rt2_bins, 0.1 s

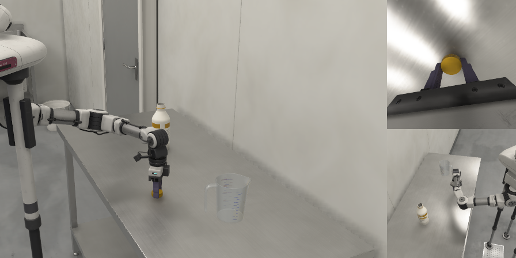R 368 -554 20, 0 0 -100, 98 18 0, 42. Camera -1137 -1161 899, 89 28 -35, 31 -95 3

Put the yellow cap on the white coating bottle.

0 130 129 133 128 128 134 179
